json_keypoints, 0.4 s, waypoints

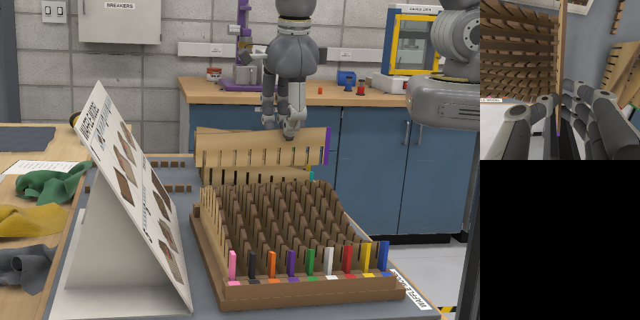R 403 302 207, 1 -12 -99, 42 -90 11, 0, tips 0 -12 176, 30 11 178, 0 11 178, -30 11 178. Base. Camera 275 1353 428, 19 -94 -27, -98 -21 5
{"arm": {"points": [401.6, 316.8, 325.8, 398.6, 311.5, 205.5, 406.9, 293.4, 207.7], "thumb": [0.0, -12.2, 175.5], "index": [30.3, 10.6, 177.8], "middle": [0.0, 10.7, 178.1], "ring": [-30.3, 10.9, 177.6]}, "base": [0.0, 0.0, 0.000]}

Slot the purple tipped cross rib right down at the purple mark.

{"arm": {"points": [395.3, 337.1, 309.7, 392.4, 332.8, 189.4, 400.9, 314.2, 191.6], "thumb": [0.0, 16.1, 159.6], "index": [30.3, -4.1, 171.3], "middle": [0.0, -5.3, 171.4], "ring": [-30.3, -4.0, 171.8]}}
